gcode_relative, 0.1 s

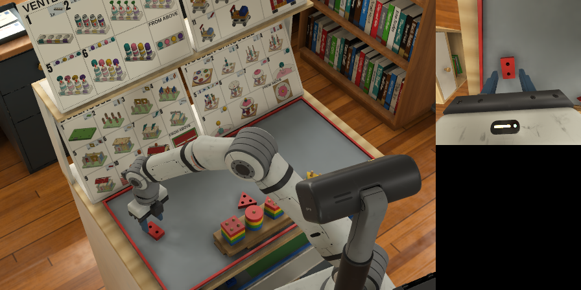R 496 400 899, 0 0 -100, 44 -90 0, 46. Base. Camera -503 559 2299, 63 -24 -74, -38 -92 -3

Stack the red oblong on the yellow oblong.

G91 G1 X-0.4 Y0.3 Z-9.8
